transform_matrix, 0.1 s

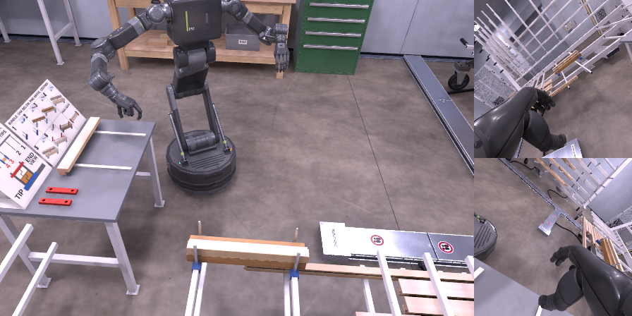R 414 -499 251, 0 0 -100, 50 87 0, 70, tips 15 4 124, 24 89 125, 7 89 125, -10 40 66, -22 40 59. L 433 313 350, 31 -14 -94, -84 42 -34, 60, tips 15 -9 124, 21 -84 125, 4 -84 125, -12 -85 122, -27 -87 109. Base. Camera 1927 -669 1261, -67 34 -66, 43 90 2
right matrix: -0.867 0.498 0.003 0.414 0.498 0.867 0.000 -0.499 -0.003 0.001 -1.000 0.251; gripper: 0.070; thumb: 0.015 0.004 0.124; index: 0.024 0.089 0.125; middle: 0.007 0.089 0.125; ring: -0.010 0.040 0.066; little: -0.022 0.040 0.059
left matrix: -0.438 -0.842 0.313 0.433 -0.899 0.416 -0.139 0.313 -0.013 -0.343 -0.939 0.350; gripper: 0.060; thumb: 0.015 -0.009 0.124; index: 0.021 -0.084 0.125; middle: 0.004 -0.084 0.125; ring: -0.012 -0.085 0.122; little: -0.027 -0.087 0.109
base: 0.000 0.000 0.000

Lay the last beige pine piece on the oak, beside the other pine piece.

right matrix: -0.867 0.498 0.003 0.414 0.498 0.867 0.001 -0.499 -0.002 0.002 -1.000 0.251; index: 0.024 0.088 0.125; ring: -0.010 0.040 0.065; little: -0.022 0.040 0.060
left matrix: -0.437 -0.843 0.313 0.433 -0.899 0.415 -0.139 0.313 -0.013 -0.342 -0.939 0.349
base: -0.030 -0.043 0.000
